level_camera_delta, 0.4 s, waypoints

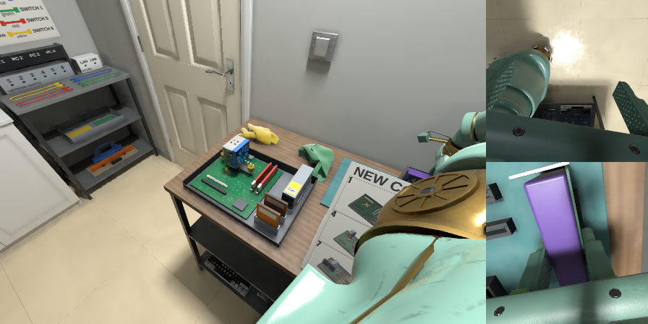R 596 495 437, 0 100 1, 57 0 82, 33. L -495 349 -306, -1 100 0, -66 -1 75, 110. Base. Head -41 43. Camera 567, 0 68 73, 100 0 0

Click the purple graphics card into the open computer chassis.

R499472500499500500490 L500500500 B500500500
